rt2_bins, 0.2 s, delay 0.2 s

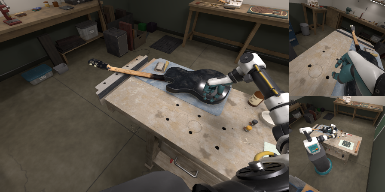R 390 -481 143, -23 25 -94, 72 69 0, 7, tips 15 31 124, 15 62 125, 6 44 74, -10 40 66, -21 39 59. Base. Head -18 48. Camera 66 -31 661, 64 -20 -74, -31 -95 0

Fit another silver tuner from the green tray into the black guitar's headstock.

0 128 128 128 128 128 128 236 128 128 128 128 128 128 128 128 128 128 128 128 128 128 128 102 107 126 128 128
